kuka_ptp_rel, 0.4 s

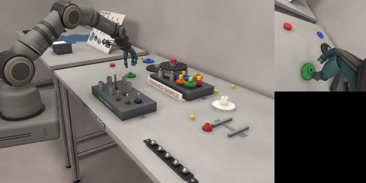R joints -28 47 11 69 -14 28 7, 559 358 67, 0 0 -100, 82 57 0, 40, tips 13 13 105, 18 66 106, 4 66 106. Torso joints 505. Base. Camera 205 -860 457, 28 87 -40, 95 -31 0

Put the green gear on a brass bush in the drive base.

PTP_REL {A1 0.02, A2 0.69, A3 -0.21, A4 0.56, A5 -0.13, A6 -1.26, A7 0.08}
GRIP(40.4)
